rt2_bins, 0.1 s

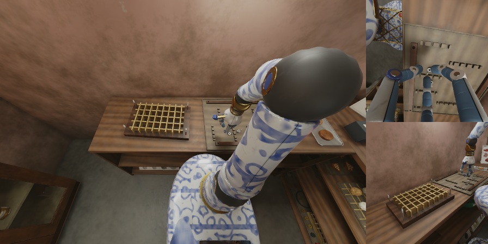R 364 -85 120, 0 1 -100, 93 -37 0, 20, tips 0 -19 147, 16 9 147, -16 9 147. Base. Head 0 57. Camera 10 151 728, 54 0 -84, 0 -100 0

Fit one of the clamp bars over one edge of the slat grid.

0 121 106 127 128 128 141 218 128 128 128 128 128 128 128 128 128 128 128 128 128 128
